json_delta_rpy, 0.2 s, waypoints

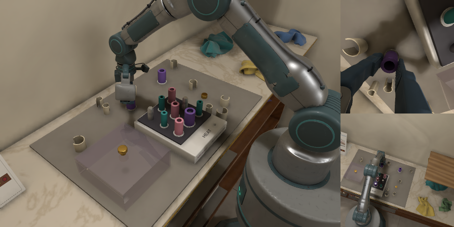R 649 -164 66, 0 0 -100, -42 91 0, 35. Camera 239 601 727, 23 -73 -65, -95 -31 1

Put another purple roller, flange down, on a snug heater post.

{"arm": {"position": {"x": -39.7, "y": 25.6, "z": 68.1}, "rotation": {"roll": -0.1, "pitch": -0.1, "yaw": 0.0}, "grip": 0.29}}
